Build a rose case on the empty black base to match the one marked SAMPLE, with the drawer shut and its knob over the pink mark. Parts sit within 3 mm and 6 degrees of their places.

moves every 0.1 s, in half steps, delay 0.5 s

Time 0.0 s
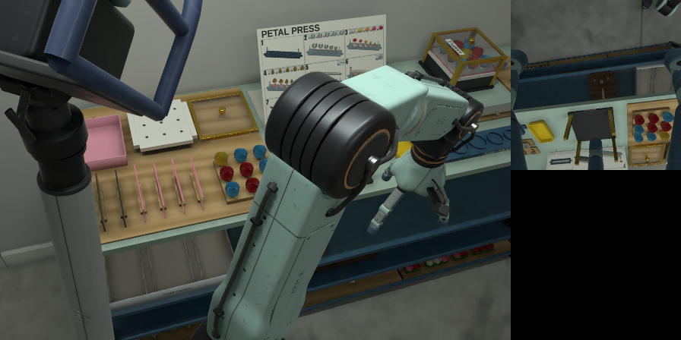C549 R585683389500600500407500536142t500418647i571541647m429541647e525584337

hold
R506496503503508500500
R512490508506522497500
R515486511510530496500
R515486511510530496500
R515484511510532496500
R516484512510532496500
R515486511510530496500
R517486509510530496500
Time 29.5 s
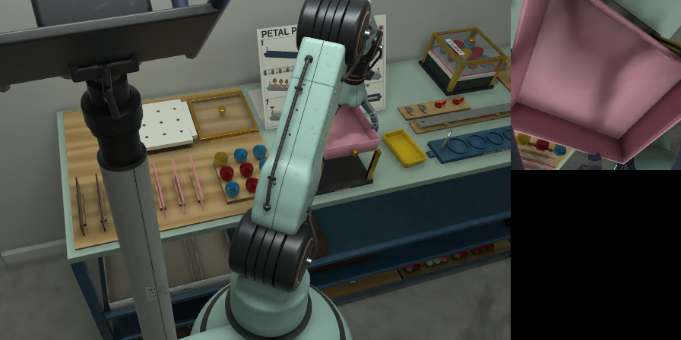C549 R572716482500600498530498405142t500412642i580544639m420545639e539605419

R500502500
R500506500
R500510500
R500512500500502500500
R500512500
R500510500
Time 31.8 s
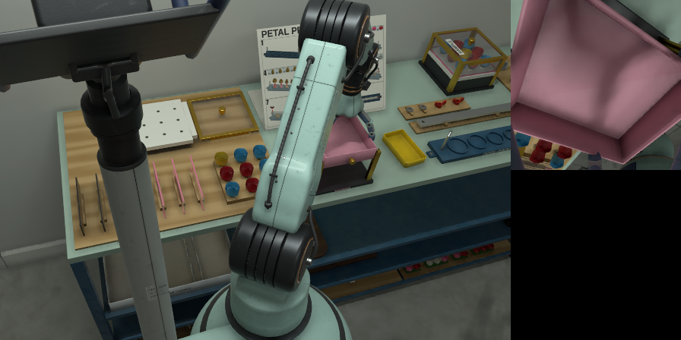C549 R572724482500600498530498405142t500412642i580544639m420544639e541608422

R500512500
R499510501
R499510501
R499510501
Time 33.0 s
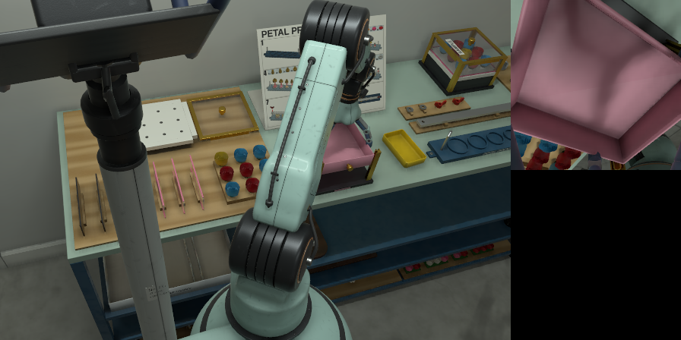C549 R572731482500600498530498405142t500412642i580544639m420544639e542611425

R500510500
R500510500
R500510500
R500510500
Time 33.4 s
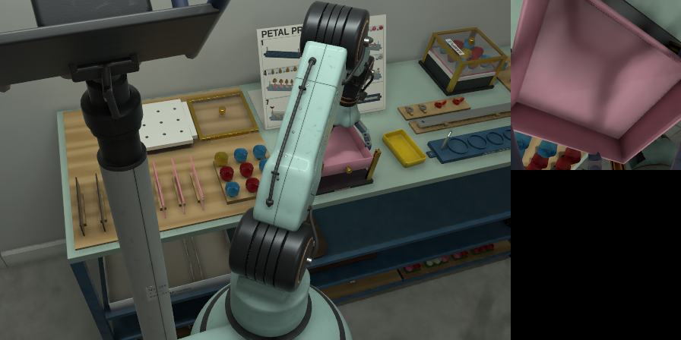C549 R572734483500600498530498405142t500412642i580544639m420544639e542613426

R500512500
R500512500
R500510500
R500510500
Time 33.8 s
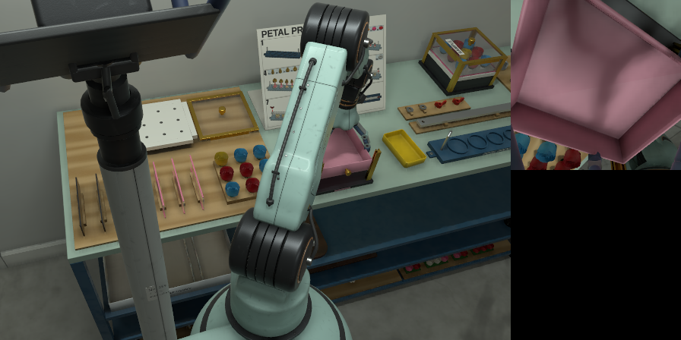C549 R572736483500600498530498405142t500412642i580544639m420544639e543614427

R500512500499500499500
R500512500
R499510501
R500510500
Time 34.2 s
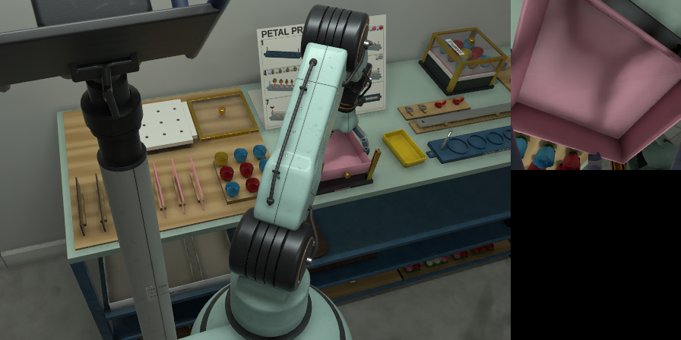C549 R572738483500600498530498405142t500412642i580544639m420544639e543616428

R500510500
R500510500
R500510500
R499510499
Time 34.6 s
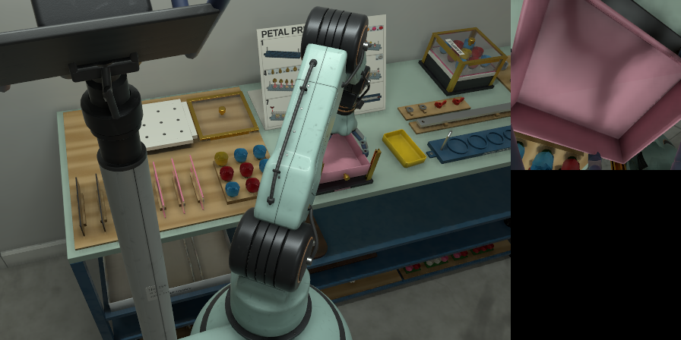C549 R572741483501600497530497405142t500412642i580544639m420544639e543617429

R499510499
R500510500
R500512500
R500512500
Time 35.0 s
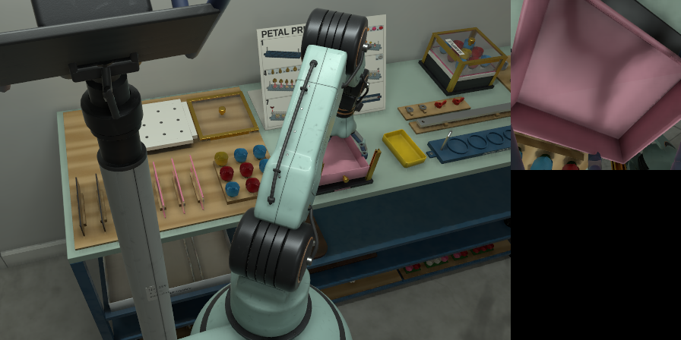C549 R572743483501600498530497405142t500412642i580544639m420544639e544618430

R500510500
R500510500
R500500500
R500498500
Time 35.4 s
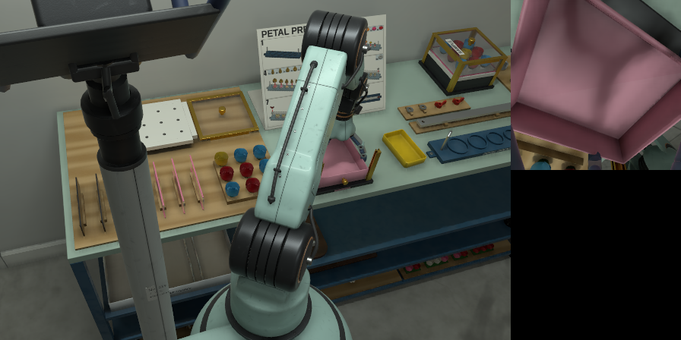C549 R572746483501600497530497405142t500412642i580544639m420544639e544620431

hold
hold
hold
hold
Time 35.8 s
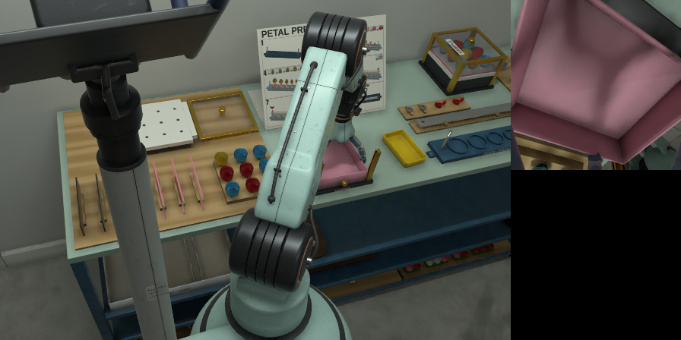C549 R572747483501600498530497405142t500412642i580544639m420544639e544621432

Ri467494509m532494509
Rt500501500i488496505m512497505
Rt500499500i501500500m499500500
Rt500497498i502502498m498502498
R500500500t500495496i504503497m496503497
Rt500490493i506506495m494506495
Rt500490494i507507495m493507495
Ri503504498m497503498
Rt500496498
Rm501500500
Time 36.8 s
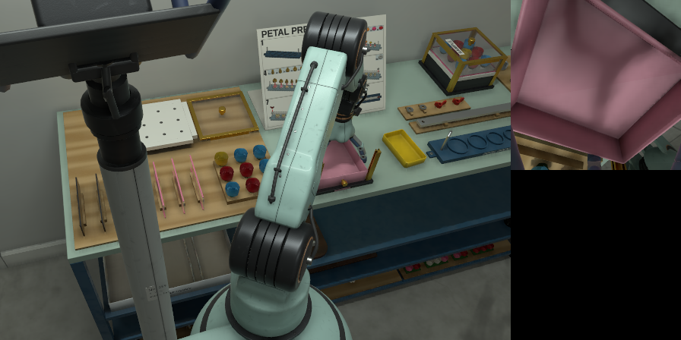C549 R572747483501600498530497405142t500410640i583545638m417545638e544621431

Ri499500500
hold
hold
hold
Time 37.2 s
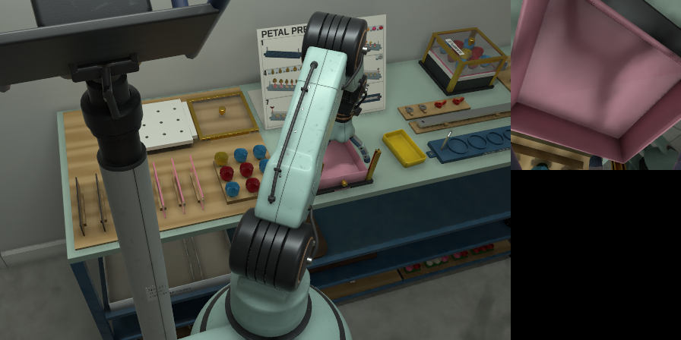C549 R572747483501600498530497405142t500399633i589551634m411551634e544621431

R500490500
R500478500m499500500
R501464499
R500454497
R499444499
R497436500
R500434500
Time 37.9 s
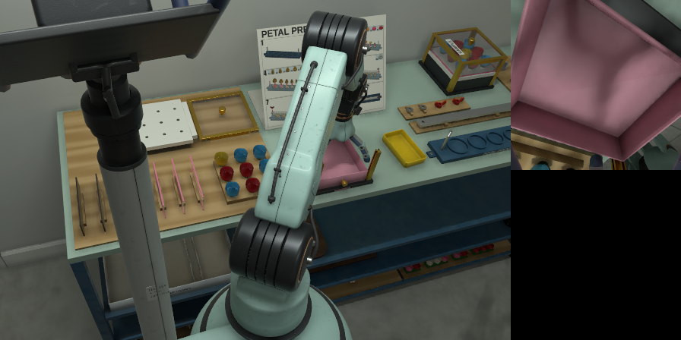C549 R572745483501600498530497405142t500398633i588551634m412551634e544619431

R500434500501498501500
R501436501
R501436501
R501442501501500501500
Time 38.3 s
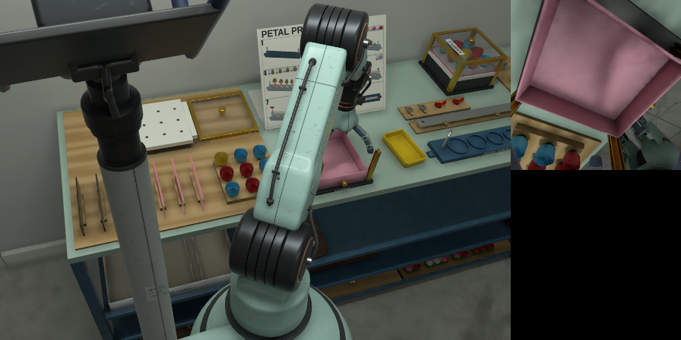C549 R572735482501600498530498405142t500398633i588551634m411551634e543615427

R503448500
R501462499
R500474500
R500486503
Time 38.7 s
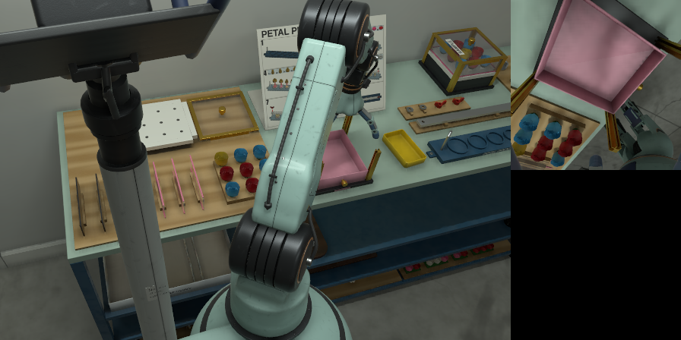C549 R572719483500600499531499405142t500398633i588551634m411551634e540606420

hold
hold
hold
hold
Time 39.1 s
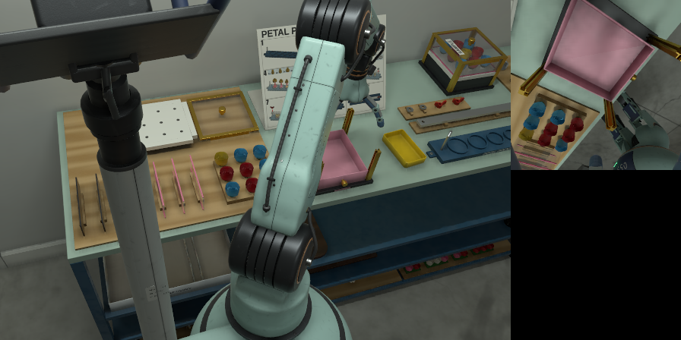C549 R572711482500600500531500405142t500398633i588551634m411551634e539603417

Rt500503502i498499502m503499502
Rt500509507i492496506m508495506
Rt500515511i487492510m514492510
Rt500516511i485491511m515491511
hold
Rt500506503
hold
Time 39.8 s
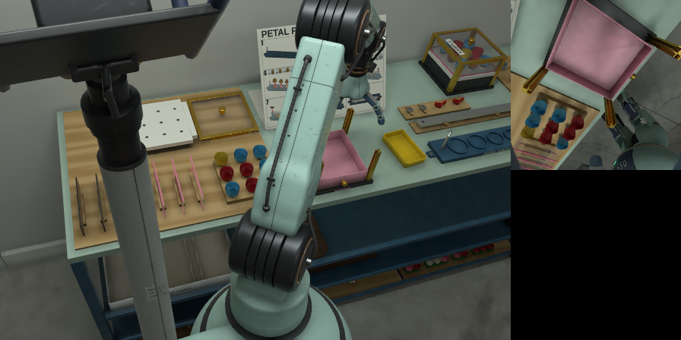C549 R573709483500600499531499405142t500399633i588551634m412551634e538603416

hold
R486500497500496500500i499499501m501499501
R468502491500490500500t500505502i493496503m507496503
R450502486500482500500t500504500i496498500m504498500
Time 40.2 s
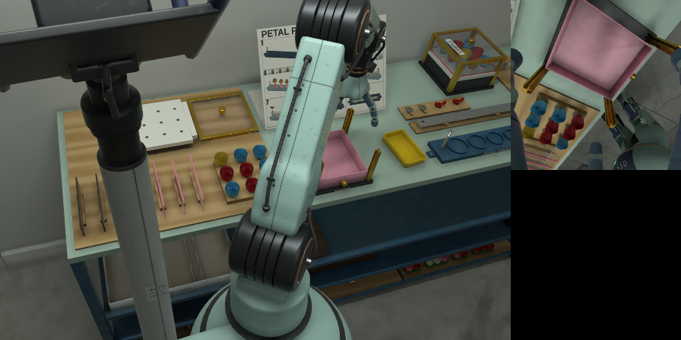C549 R573710483500600499531499405142t500416646i574542645m426542645e538603416

R437502482500478500500t500509500i492496499m508496499
R422504477500472500500t500503501i496498501m504498501
R411506473501468501500t500501499i499500499m500500499
R406508472501468501500t500508499i498499499m502499499
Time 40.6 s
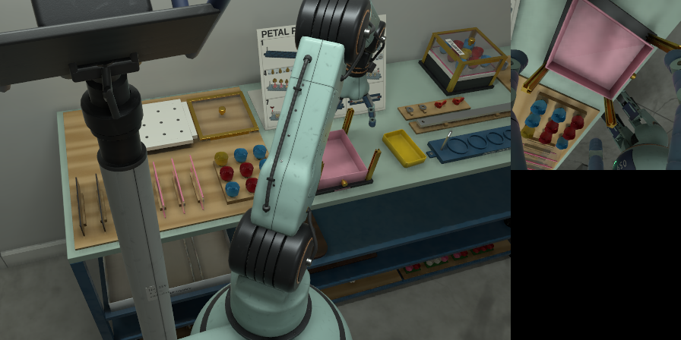C549 R571710482500600499532499405142t500418647i571541647m429541647e538602416

R408508470499468501500i493496499m507496499
R406508472499468501500t500510499i492495499m508495499
R405510473500468500500t500507500i491494500m509495500
R405510473500468500500t500506500i491495500m509495500
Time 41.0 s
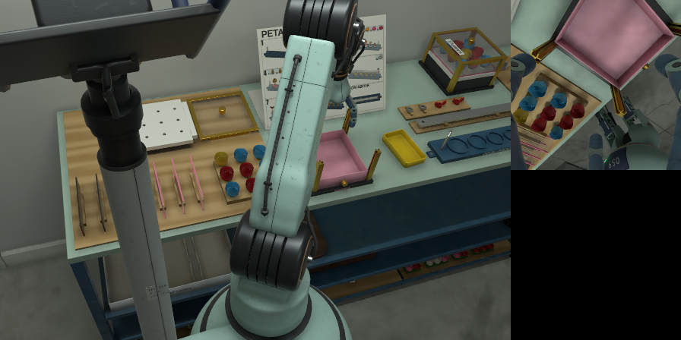C549 R555711478500600500550500413131t500426648i563537648m437537648e529597411

R406508472500468503500t500505500i492495500m508496500
R406508472500468503500t500506500i496498500m508495500
R406506472499468501500t500507500i492496500m507495500
R405506473499470501500t500507500i496498500m504498500
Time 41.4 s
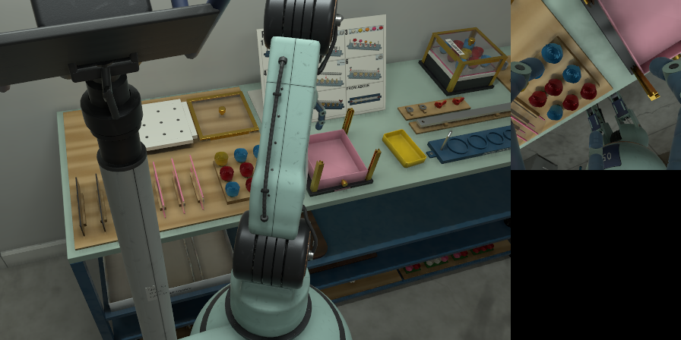C549 R535712471500600500569500428113t500436646i556532647m444532647e521593406

R402508476500470503500t500508500i492495500m504498500
R405510476500472503500t500508500i496497500m504498500
R406512474501472501500t500510500i492495500m509495500
R406512474500472500500t500504500i496498500m504497500
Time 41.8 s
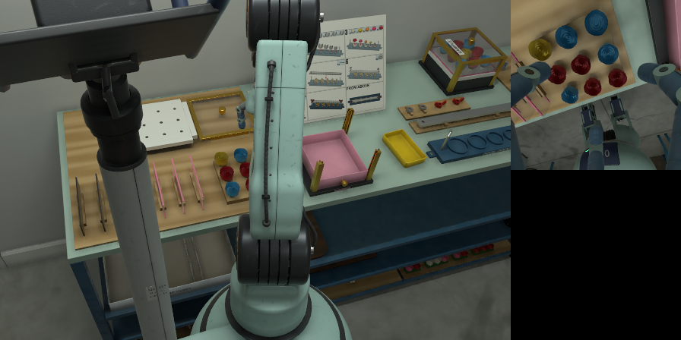C549 R517714465500600500583500445097t500442646i548528647m452528647e516591402

R405512473499472501500t500509500i491495500m508495500
R408512473500472503500t500505500i495497500m505497500
R406514472500472503500t500510500i491495500m509495500
R408516473499472501500t500505500i495497500m505497500
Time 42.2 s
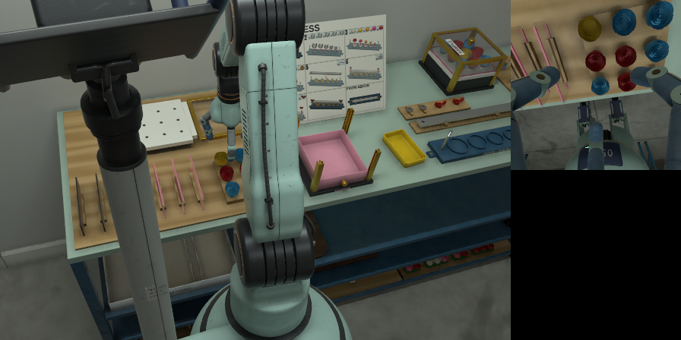C549 R494716459500600500594500467079t500453647i541523647m459524647e507591400

R409518475499472501500t500506500i495497500m505497500
R409522475500470503500t500505500i495497500m505497500
R409524475500470503500t500505500i495497500m505497500
R412530475500472500500t500505500i495497500m505497500
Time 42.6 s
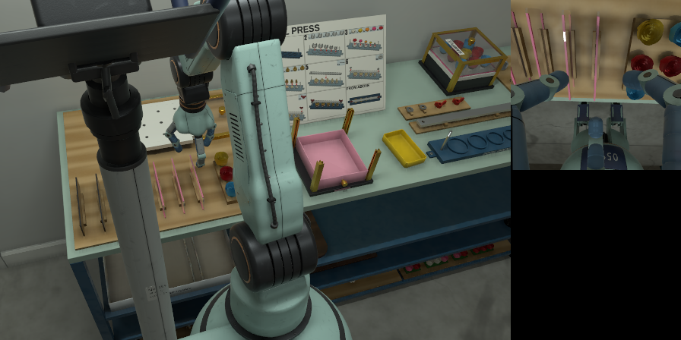C549 R476718453501600500599500485062t500461647i534519647m466520647e502592400

R417538478500474500500t500505500i495497500m505497500
R430546480500480503500t500505500i496498500m505497500
R447548483500488503500t500504499i494497498m506497498
R462540488500492503500t500510496i486492494m514492494
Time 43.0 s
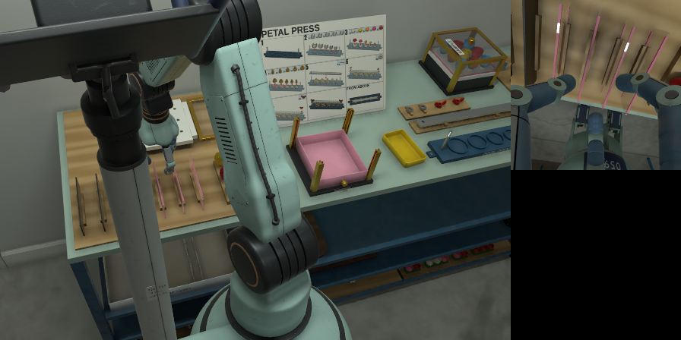C549 R456722447500600500600500507047t500469647i527516647m472516647e492595401

R475528493t500501500i499500500m501500500
R487514495500498500500i504502502m497502502
R496504498i507504503
Rt500498501
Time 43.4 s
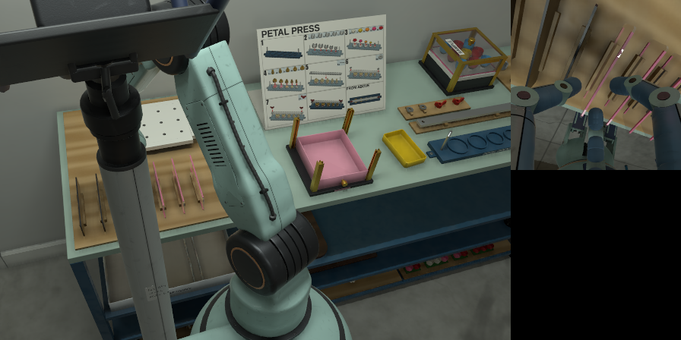C549 R438731442501600500597499526034t500475647i521512647m478512647e481602404

hold
R500502500t500501500i499499499m501499499
R500512500t500501500i499499500m500499500
R499522499m501499500
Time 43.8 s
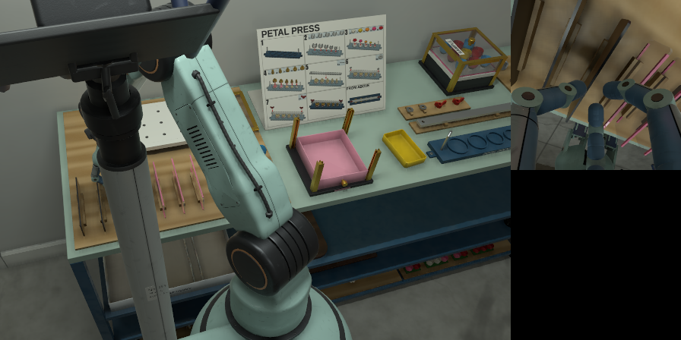C549 R432737440500600500595500530024t500479646i517510646m483510646e475607406

R497526500t500503499i495497498m505497498
R497526500t500501500i499500500m501500500
R499528499t500504499i495498498m505498498
R501526499t500499501i501501501m499501501
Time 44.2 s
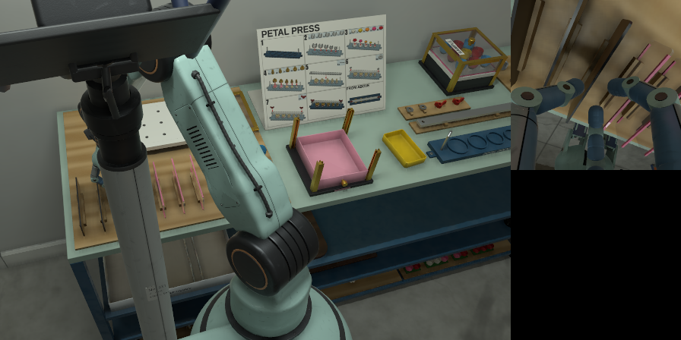C549 R432737440500600500595500530029t500478646i519511646m481511646e475607406

R500516500t500499501
hold
hold
hold
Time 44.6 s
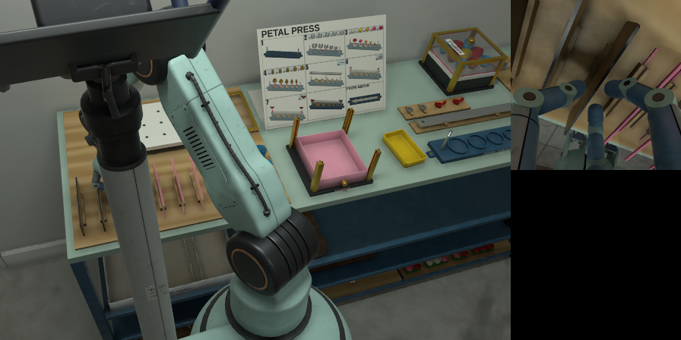C549 R432743439500600500595500530023t500480646i517510646m483509646e473610408

R501498499501498501500t500506500i496498500m504497500
R502498496
Rt500506500i496497500m504497500
Rt500506500i496497500m505498500
Rt500506500i496497500m505498500
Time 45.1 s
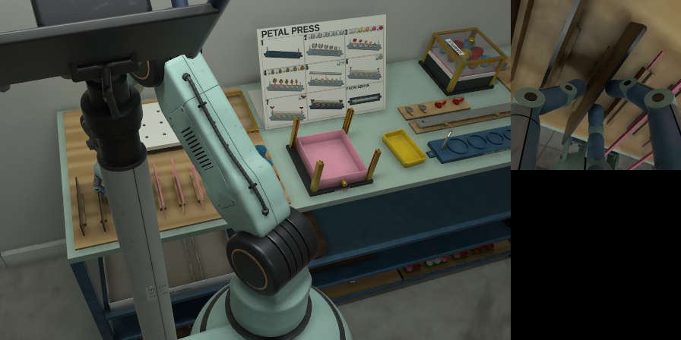C549 R432746439500600500595500530025t500479647i517510646m483510647e471612409

Rt500506500i496497500m505498500
Rt500506500i496497500m505497500
Rt500501499i495497500m500499500
Ri494497499
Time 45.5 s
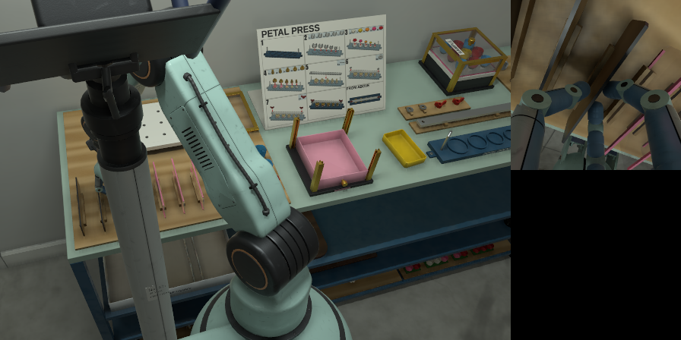C549 R432746439500600500595500531015t500485647i514508646m486508647e471611408

Ri494496499
Rt500512495i491494494m512493494
Rt500520490i482488486m521487486
Rt500525485i476484478m527484479
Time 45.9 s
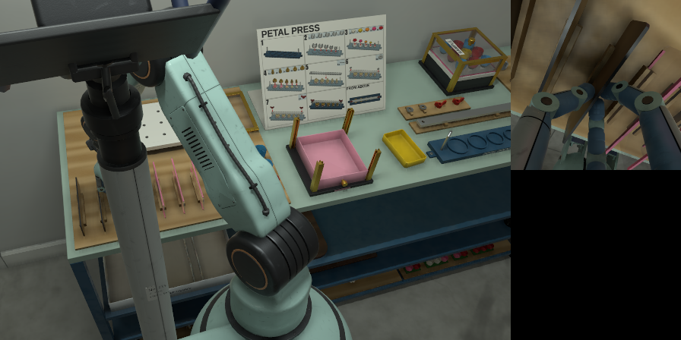C549 R432746439500600500595500531006t500490648i510506648m491506648e472611408

Rm524484480
Rt500523486
R501490501i477485480
R501482501m523484481
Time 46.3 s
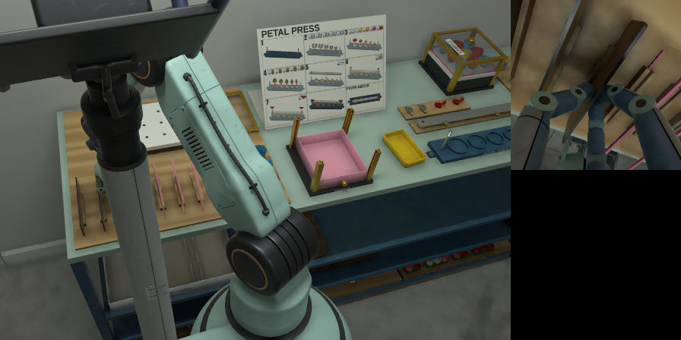C549 R432746439500600500595500531001t500491647i506505647m493505646e471611408

R500476500
R500476500
R500476500
R500480500i478484481
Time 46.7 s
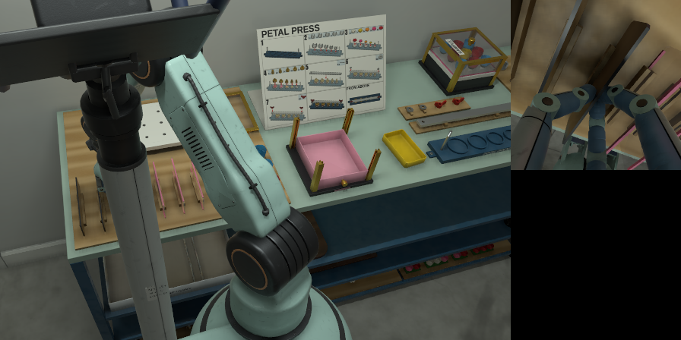C549 R432746439500600500595500531000t500492647i505505646m494505646e471611408

R500488500
hold
hold
R503488500499500499500
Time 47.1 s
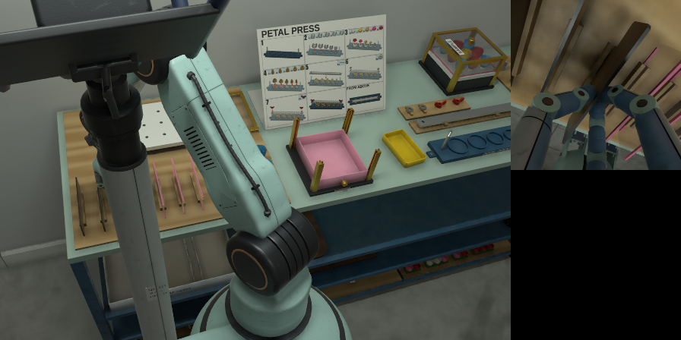C549 R432741439499600501595500531000t500492647i505505646m494505646e473609407

R507472502
R513452505
R522440510
R546438515
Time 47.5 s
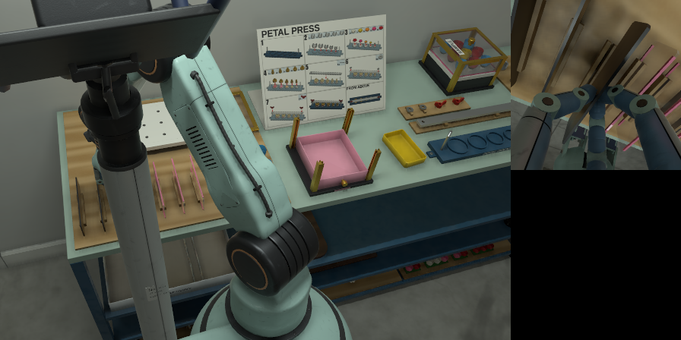C549 R432738439500600500595500531000t500492647i505505646m494505646e475607406

R567444520499502499500
R578454523
R585464525
R589470527
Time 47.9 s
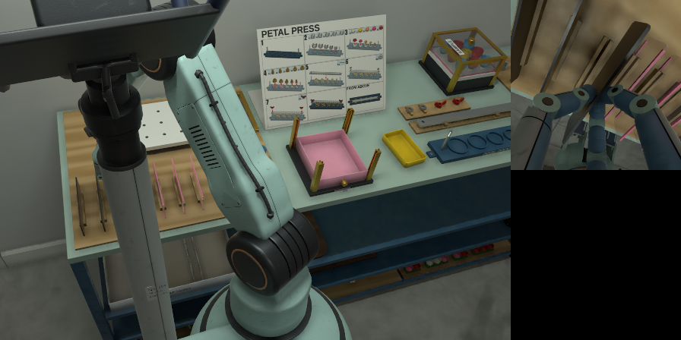C549 R433733440500600500595500531000t500492647i505505646m494505646e477604404

R589474527t501523485i479483481
R591476528
R591480528
R589486527
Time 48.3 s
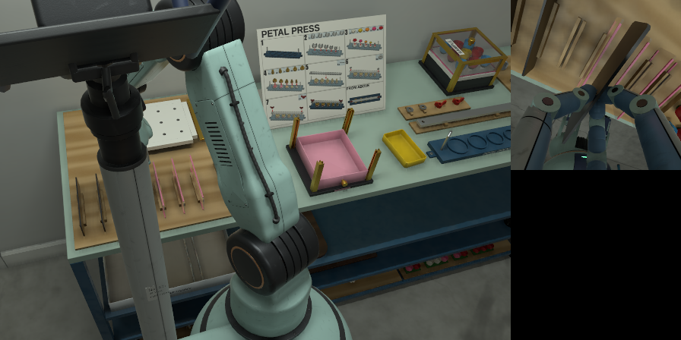C549 R449720445500600500595500530000t500492647i505505646m494505646e492594399

R589488527
R592490527
R591490525t501523485
R591492525t501523485
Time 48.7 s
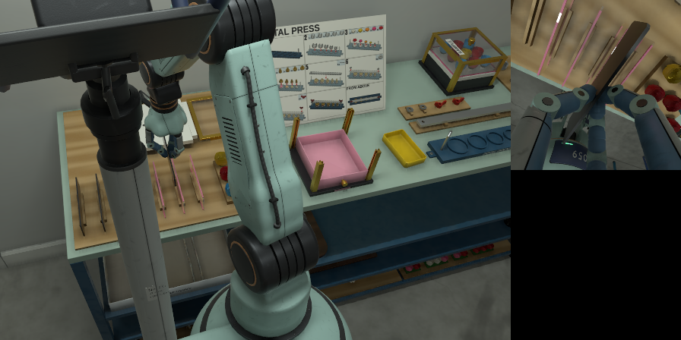C549 R468714451500600499595500530000t500492647i505505646m494505646e501591397

R592494527t501523485
R594494526t501523485m524484480
R591494525t501523485i479483482
R591496525t501523485
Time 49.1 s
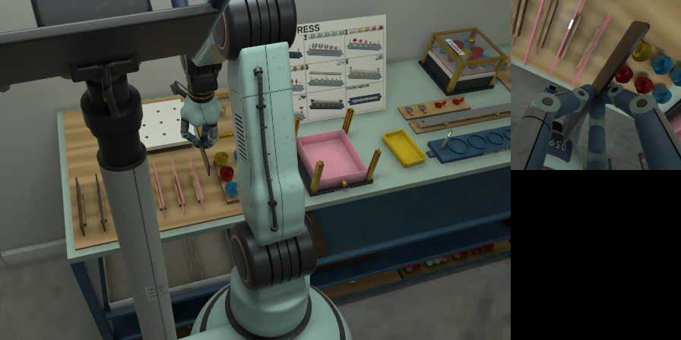C549 R488711457500600499595500530000t500492647i505505646m495505646e508589397

R591498525t501523485
R590498524t501523485
R592498524t502523485
R591498525t502523485
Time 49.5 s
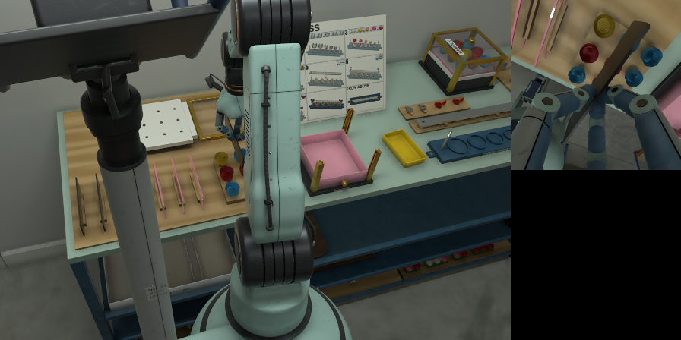C549 R505710462500600499595500530000t500492647i505505646m495505646e512589398

R590502524t502523485i479484482
R581510524t502523485
R569516519t502523485
R552516512t502524485i477485480
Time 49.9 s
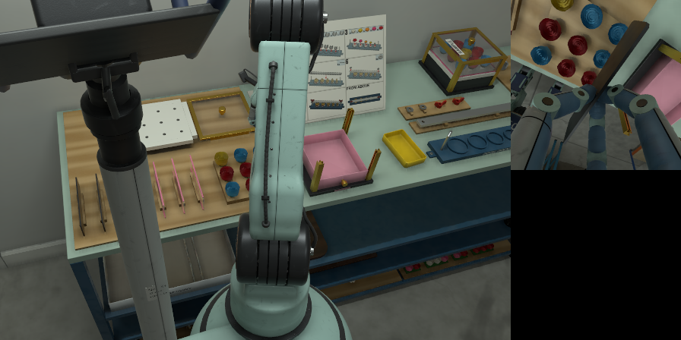C549 R525709468500600499595500530000t500492647i505505646m495505646e518591402

R535512509t502524485
R518506505t502524485
Rt500522486
hold
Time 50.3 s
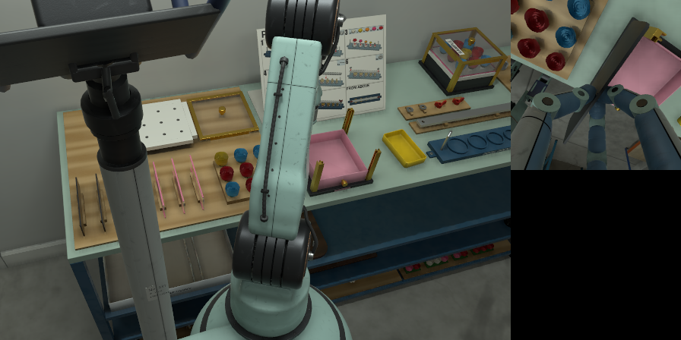C549 R546711474500600499595500530000t500492647i505505646m495505646e527595409

hold
R499506501
R499510501500498503500
R498512504498498504500
